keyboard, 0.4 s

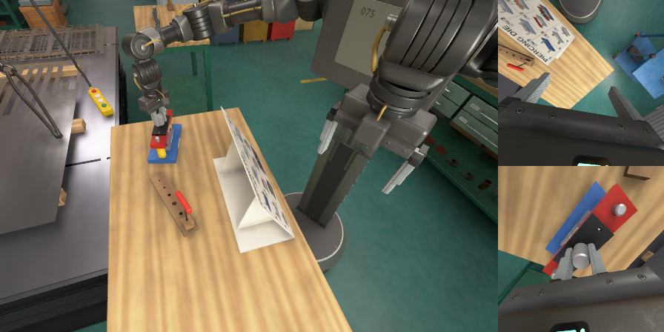R -315 652 785, 1 100 0, -53 0 -85, 28. L 197 299 272, 0 100 0, 74 0 -67, 110. Base. Camera 1635, 5 76 65, 100 -6 0

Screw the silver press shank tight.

R> z15
